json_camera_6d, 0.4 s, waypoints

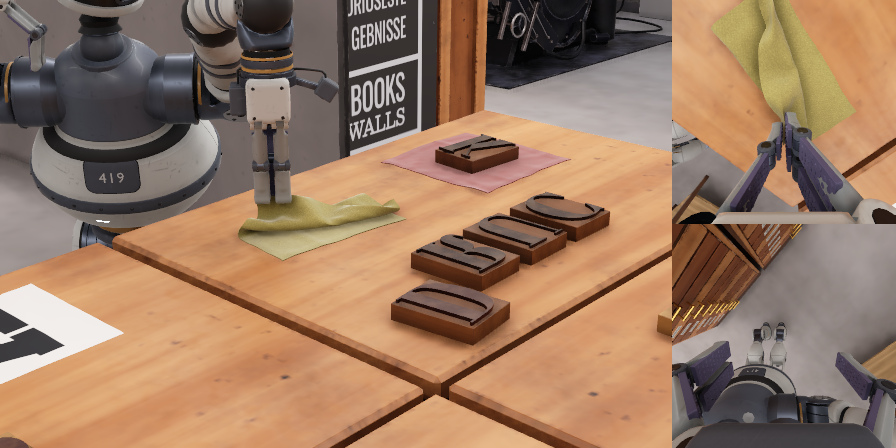R -493 -222 1606, 2 93 37, -100 2 0, 120. L -79 -44 1407, 2 94 35, 4 35 -94, 3. Camera 529, -2 -93 -37
{"right": {"position": [-0.493, -0.222, 1.606], "rotation": [0.008, 0.370, -0.929, -1.000, 0.023, 0.001], "gripper": 0.120}, "left": {"position": [-0.079, -0.044, 1.407], "rotation": [0.999, -0.034, 0.029, 0.039, 0.346, -0.938], "gripper": 0.003}}

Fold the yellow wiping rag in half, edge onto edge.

{"right": {"position": [-0.493, -0.222, 1.605], "rotation": [0.008, 0.372, -0.928, -1.000, 0.022, 0.000], "gripper": 0.120}, "left": {"position": [-0.074, -0.053, 1.374], "rotation": [0.950, -0.108, 0.294, 0.311, 0.205, -0.928], "gripper": 0.006}}
